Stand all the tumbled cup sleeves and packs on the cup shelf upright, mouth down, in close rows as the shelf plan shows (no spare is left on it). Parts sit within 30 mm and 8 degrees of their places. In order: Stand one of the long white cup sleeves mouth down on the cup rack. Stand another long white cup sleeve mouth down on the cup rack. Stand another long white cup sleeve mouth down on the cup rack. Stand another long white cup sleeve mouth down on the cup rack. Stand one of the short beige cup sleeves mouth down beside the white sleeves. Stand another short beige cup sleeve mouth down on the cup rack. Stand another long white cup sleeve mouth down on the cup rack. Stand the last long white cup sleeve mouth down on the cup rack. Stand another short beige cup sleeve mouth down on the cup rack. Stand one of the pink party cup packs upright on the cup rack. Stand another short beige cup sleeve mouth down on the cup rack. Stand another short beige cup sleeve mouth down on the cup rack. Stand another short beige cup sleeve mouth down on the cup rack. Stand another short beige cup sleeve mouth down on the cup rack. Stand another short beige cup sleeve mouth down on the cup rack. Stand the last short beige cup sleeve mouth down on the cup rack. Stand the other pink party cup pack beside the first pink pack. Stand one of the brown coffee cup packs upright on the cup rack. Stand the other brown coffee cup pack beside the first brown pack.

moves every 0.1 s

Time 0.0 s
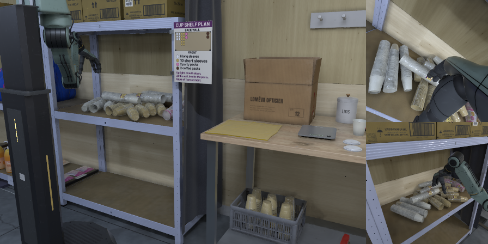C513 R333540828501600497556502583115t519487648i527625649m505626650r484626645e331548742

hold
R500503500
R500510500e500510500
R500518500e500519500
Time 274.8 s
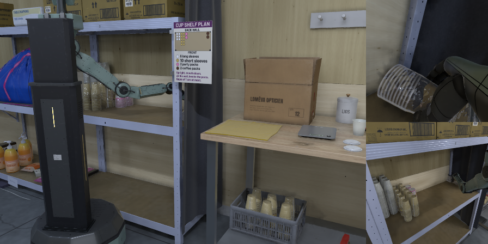C513 R530606829538588527592466480075t520512649i527606650m505604650r484602646e400567777

R497477499500499500500i500473498r500494499
R495472501497495500500t502540492r500494500
R494472503493490498500
R495477506489485497500
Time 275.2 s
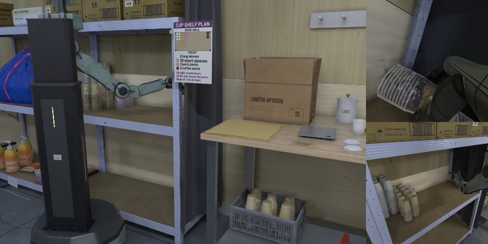C513 R528595829538589526593464489074t520511649i527606650m505603650r484600645e399569776

R496483508487480496500
R496486508486479495500
R497489507485479495500
R497490506485480494500
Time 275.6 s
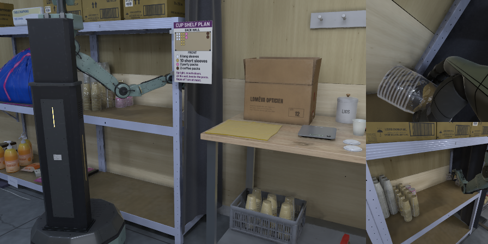C513 R525589833537591517588459526074t520511649i527605650m505603650r484600645e401568775

R498492505486482493500t501541492r501494500
R498494504488484494500
R498495504491487495500
R499497502495492497500
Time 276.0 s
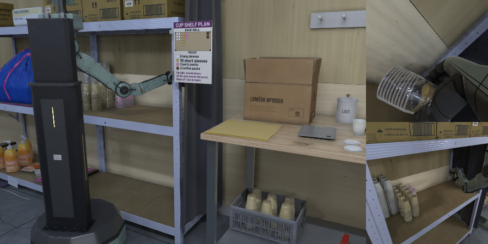C513 R524586835543590509574459554073t520511649i527604650m505603650r484600646e402567774

hold
hold
hold
R498495505497496497500t500541492i500476498
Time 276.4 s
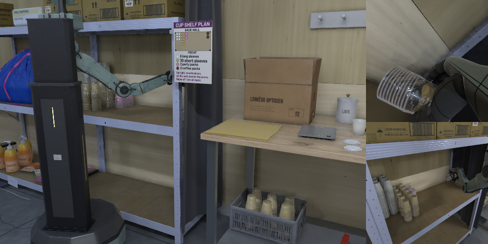C513 R524586835543590509572459556073t520511649i527604650m505603650r484600646e402567774

R497491509493491494500
R498491510490487491500
R499495508488485488500
R499498507487484486500
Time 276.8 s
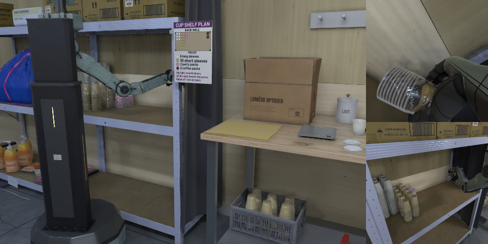C513 R523584839554584505554460574073t520511649i527604650m505603650r484600646e402566775

R498500507486484484500
R498501507486484483500
R497503506487485483500
R497504505487486482500
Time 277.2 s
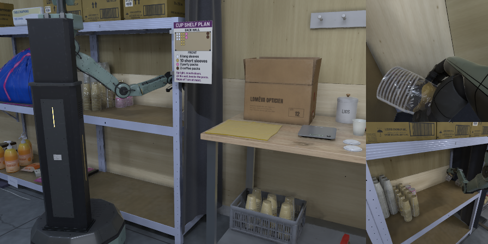C513 R522584842573568504525468592073t520511649i527604650m505603650r484600646e401569774

R497505506486486482500
R498507506485487482500
R499510506485487483500
R501511506486488484500
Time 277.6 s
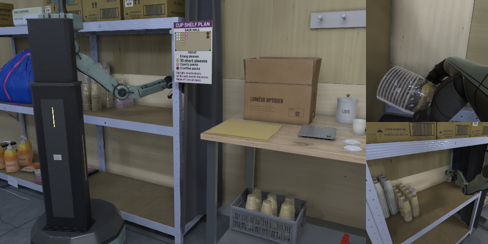C513 R521588844588547508498487599073t520511649i527604650m505603650r484600646e399571773

R504509506488490485500
R505509505490493489500t499541492i499476498m501486498
R506509504492495492500
R507508504495496495500
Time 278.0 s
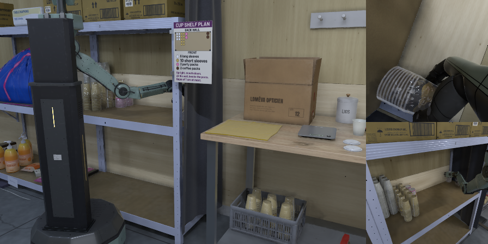C513 R524593847594532512486504599073t519511649i527604650m505603650r484600646e401569774

R508507503
hold
R501501500
hold
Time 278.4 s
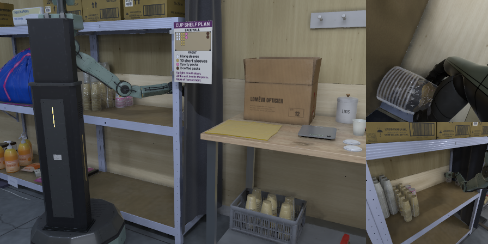C513 R526595847594531513484506599073t519511649i527604650m505603650r484600646e403566775

hold
R500500500
R502501499
R503503499500500501500
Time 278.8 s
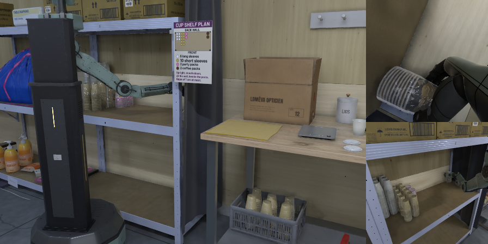C513 R526595847594531513484506599073t519511649i527604650m505603650r484600646e404565775

R503503499
R504503499
R504503500500500501500
R502503500
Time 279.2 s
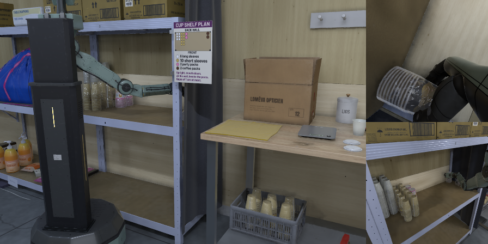C513 R528597847594532513484506599073t519511649i527604650m505603650r484600646e406562775

R500503500
R500504500
R500504500
R499504500
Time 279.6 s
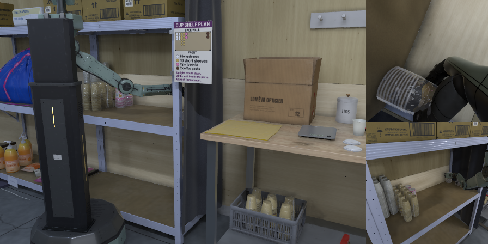C513 R529598847594532513484506599073t519511649i527604650m505603650r484600646e406562775

R500500500
R500499500
hold
hold
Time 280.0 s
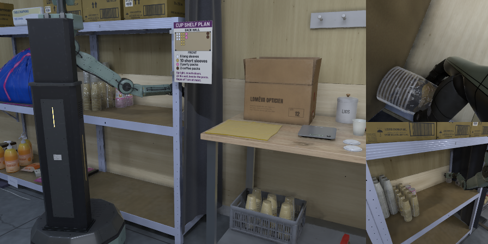C513 R529598847594532513484506599073t519511649i527604650m505603650r484600646e406562775

hold
hold
R499500500t499528496i500488500m500496500r500503500
Rt492483498i500510499m500515499r500515500
Rt492480498i500513499m500517500r500517499
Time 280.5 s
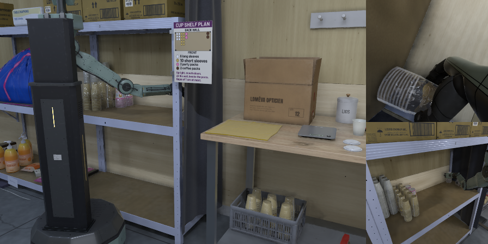C513 R528598847594532513484506599082t514508649i527608650m505610650r484609646e406562775

R500500500t494478497i499514498m501517499r501517498
Rt498489498i500507499m500504500r500502499
Rt501504500i500499501m500495500r500494500
Rt501510501i501495501m500492500r499491501
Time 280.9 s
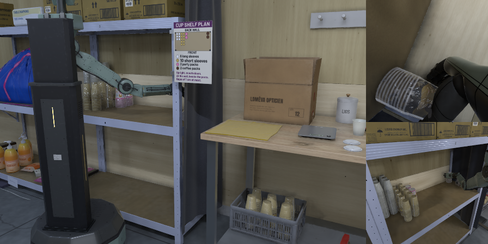C513 R528598847594532513484506599104t511494647i527617649m505617650r484613645e406562775

Rt501510501m500494500
Rt501506501m500497500
Rr500499500
hold
hold
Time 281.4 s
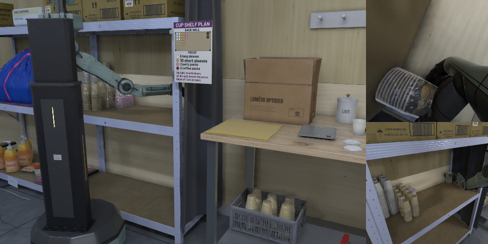C513 R528598847594532513484506599092t513502648i528614650m506613650r483610645e406562775

R493499499
R484497498
R476496497
R471494496500501500500
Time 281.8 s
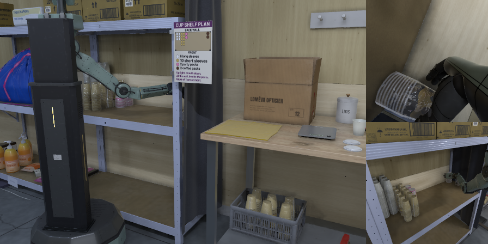C513 R522597846594533513484506599092t513503648i528614650m505613650r483610645e400570773

R468491493503503503500
R468486491506506507500
R475484488510510510500
R484484487513513513500
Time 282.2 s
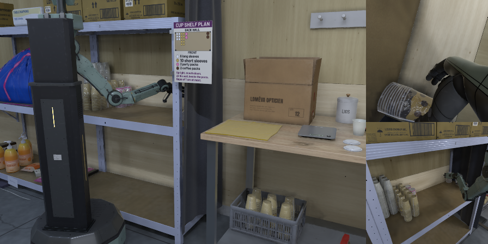C513 R509591842591541508493496600092t513503648i528614650m505613650r483610645e388581770

R490485485514515514500
R492487483515516514500
R492490481516517514500
R494490479518518514500
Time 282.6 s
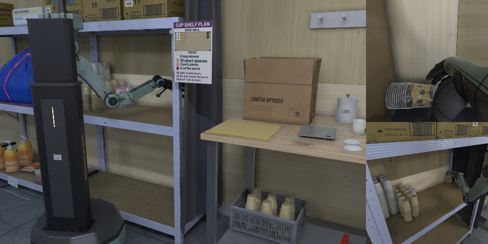C513 R504586835581559499520474595092t513503648i528614650m505613650r483610645e384584768

R495492478518518513500
R495493477518518512500
R495494476518519512500
R496496476518520512500
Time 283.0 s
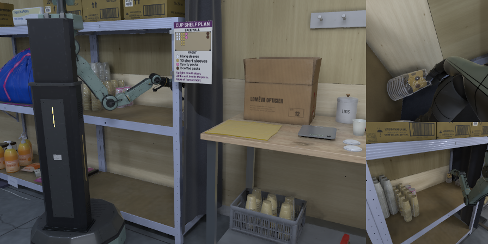C513 R502582825567574498551457574092t513503648i528614650m505613650r483610645e381587766

R497496476518520511500
R497497475518520510500
R496498476518520509500
R496499477518520508500
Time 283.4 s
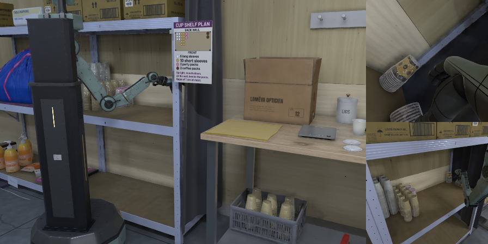C513 R501580814554584502577450541092t513503648i528614650m505613650r484610645e378588764

R497500477518521508500
R498502476518521508500
R499503477517520507500
R499504479517520507500
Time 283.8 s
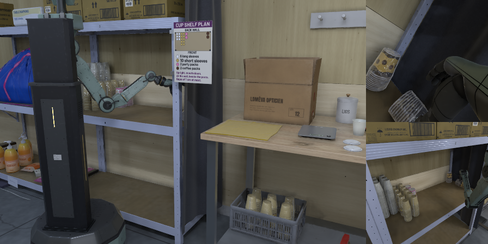C513 R501580803546588512589454500092t513503648i528614650m505613650r484610645e377589762

R499507482515519506500
R500509484513517505500
R503513490510513504500
R506517495506508503500
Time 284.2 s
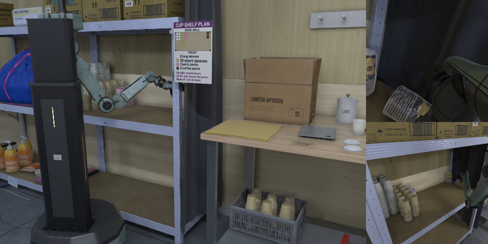C513 R501584796542588519588464469092t513503648i528614650m505613650r484610645e377589762

R505514498503504501500
R502506499501502500500
hold
hold
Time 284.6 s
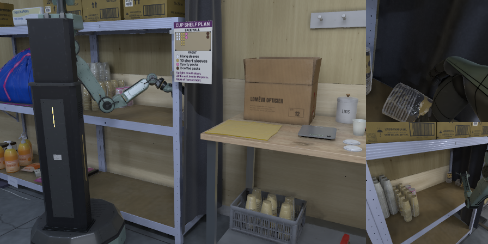C513 R503587795542588520587466464092t513503648i528614650m505613650r484610645e377589762

R505510500500499500500t507497500i500498500r500503500
R510521501t507494500i500502500m500503500r500506500
R512527501500499500500t506491500i500506500m500506500r500510500
R512528501500499500500m500506500
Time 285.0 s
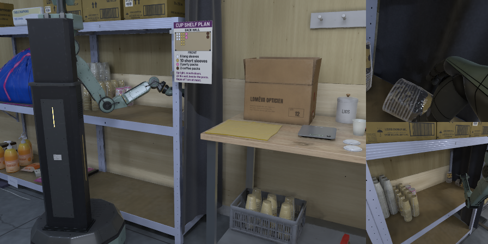C513 R507595796542588521588467465099t519497648i528616650m505615650r483616645e377589762

R510526501
R509522502
R507517502
R505513501
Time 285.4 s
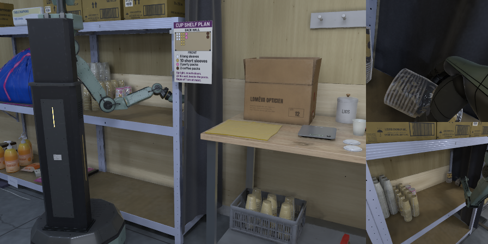C513 R511605796542589521588467466107t520493648i528620649m505619650r483620645e378589762

R503507500
R501501500
hold
hold
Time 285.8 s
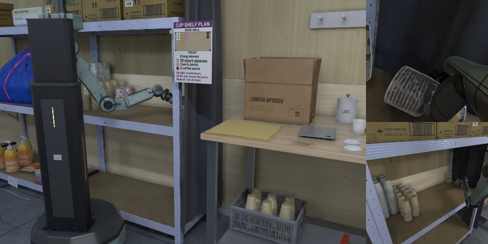C513 R511607797542588521588467466107t520493648i528619649m505619650r483620645e379588762

Rt500504500i500496500m500498500r500498500
Rt500507500i500493500m500495500r500495500
Rt500507500
Rt500507500i500493500m500495500r500495500
Rt500507500i500493500m500495500r500495500
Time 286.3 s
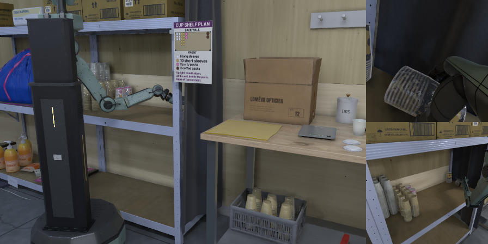C513 R511607797542588521588467466091t520502648i528611650m505613650r484614645e379588762

Rt500507500i500493500m500495500r500495500
Rt500502500i500498500m500495500r500495500
Rm500495500r500495500
Rm500495500r500495500
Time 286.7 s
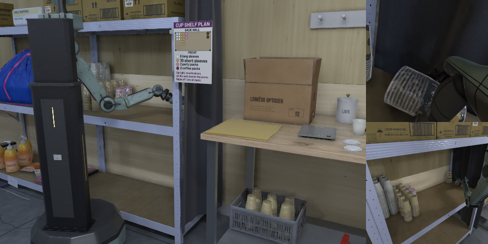C513 R511607797542588521588467466086t520504648i528609649m506607650r484608645e379588762

Rm500495500r500495500
Rt500509501i500494501m500499500r500494500
Rt501526500i499485501m500495500r500496500
Rt502541496i499477500m500490499
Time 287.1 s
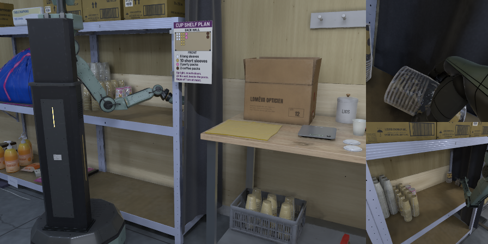C513 R511607797542588521588467466082t520506649i527608650m505606650r484603645e379588762

R500498500t502545493i499474498m500488498r500494500
R498490499t502543493
R496480499500499500500i500473498m500488498r501493500
R495474501498496499500
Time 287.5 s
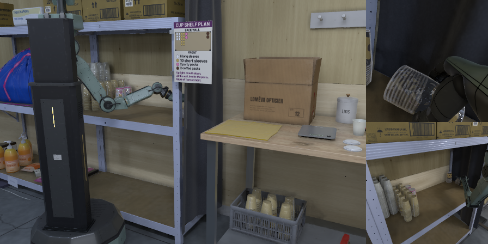C513 R510601796542588521588466467079t520508649i527607650m505605649r484602645e379588762

R494472503496492498500t501541493r501493500
R494478506493486497500
R496485508489481496500
R497489509488480495500
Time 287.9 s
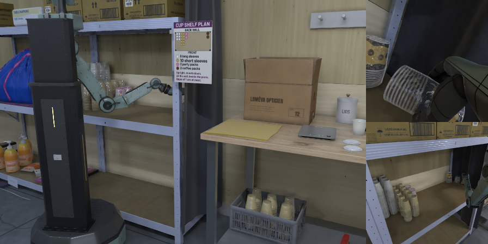C513 R508592800542589519591459493079t520508649i527607650m505605649r484602646e378589760

R499490509487480494500
R500493509486480493500
R501494510487481492500
R501495509488483492500
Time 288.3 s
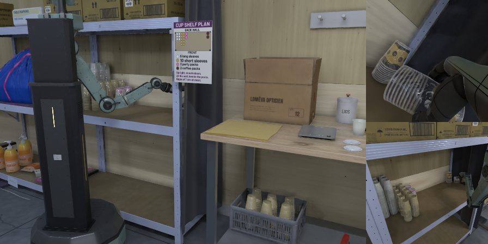C513 R507590804547587513582451529078t520508649i527607650m505605649r484602646e379589759

R501495508488485493500
R501497507489487493500
R501498506492489494500
R500499504496494497500
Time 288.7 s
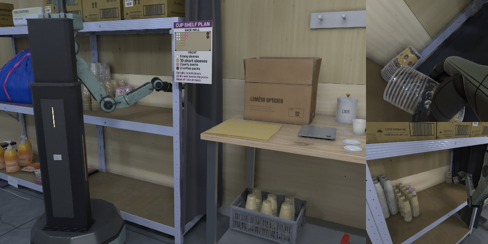C513 R507589807553584509570450551078t520508649i527607650m505605649r484602646e381588758

hold
hold
hold
R502498508496496498500
R504496515491492495500t500541493r500494499
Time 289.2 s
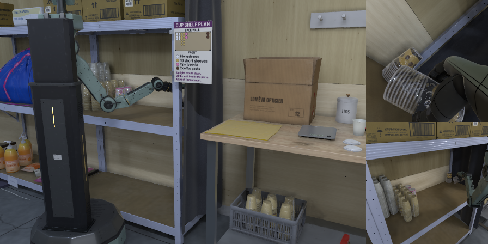C513 R508589809554584509568450554078t520508649i527607650m505605649r484602646e381587759

R505497516487488492500
R504498514484486491500
R502498512483485489500
R501500511483484488500
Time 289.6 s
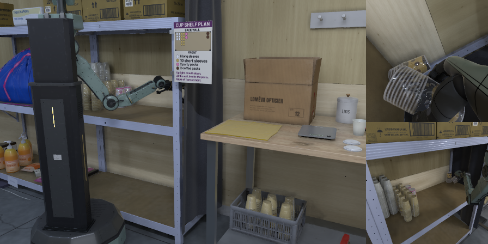C513 R509588815565576502548458577078t520508649i527607650m505605649r484602645e384585761

R502501511483483487500
R502501510483484486500
R502503509483484485500
R502506509484485485500
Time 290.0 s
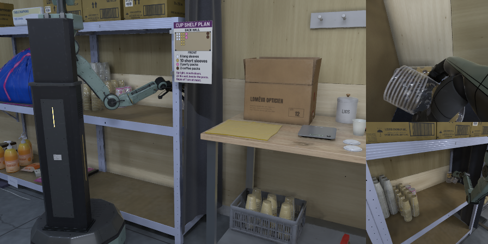C513 R510590820580561501518474595078t520508649i527607650m505605649r484602645e386584761

R502507508485486484500
R502510508486486483500
R503511508488488483500
R503510507490491484500
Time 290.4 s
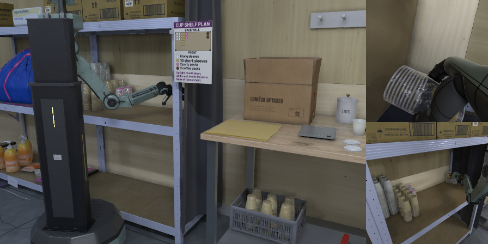C513 R511594823592539508494493600078t520508649i527607650m505605649r484602645e386584761

R504509506492493487500
R506510505493494490500
R508509504496496494500
R508509503498499497500
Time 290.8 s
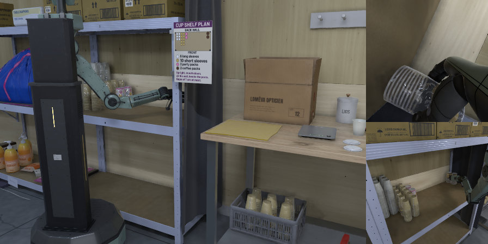C513 R514598825596525513485505599078t520508649i527607650m505605649r484602645e387584761

R505505502t499541493m501489499
hold
hold
hold
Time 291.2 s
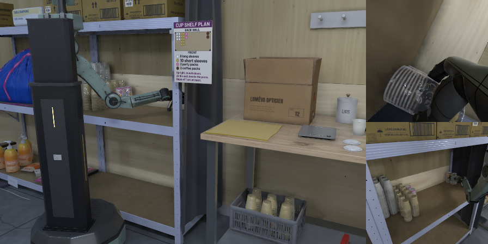C513 R516600826596524513486506599078t519508649i527607650m506605649r484602645e388583762

R500500500
R502501500
R504502501
R504503501
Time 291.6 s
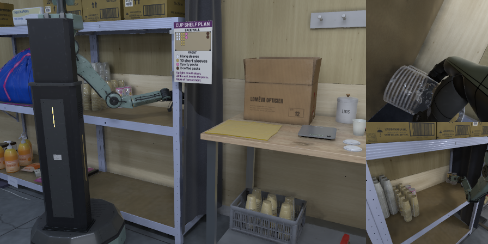C513 R517600826596525513486506599078t519508649i527607650m506605649r484602645e389582762

R504503501
R504502501
R503502500
R501504500
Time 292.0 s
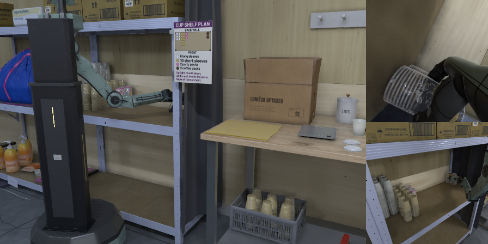C513 R519602826596525513486506599078t519508649i527607650m506605649r484602645e391581762

R500504500
R500503500
R499504500
R499505500t502541493i500475498
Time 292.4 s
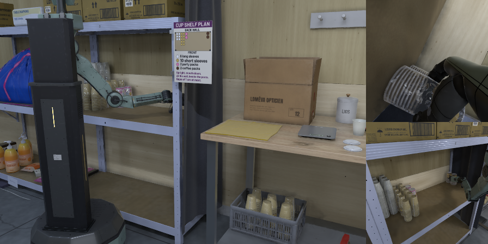C513 R519603826596524513486505599078t518508649i527607650m505605649r483602645e391581762

R500499500
hold
R500500500
hold
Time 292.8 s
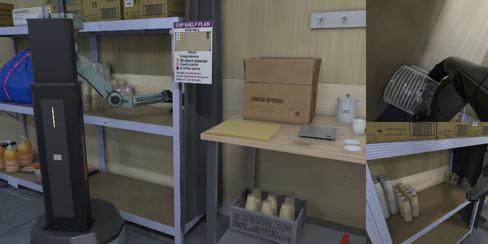C513 R519603826596525513486505599078t519508649i527607650m506605649r484602645e391581762

hold
hold
Rt495495500i500506500m500511500r500511500
Rt493482498i500507500m500516500r500517499
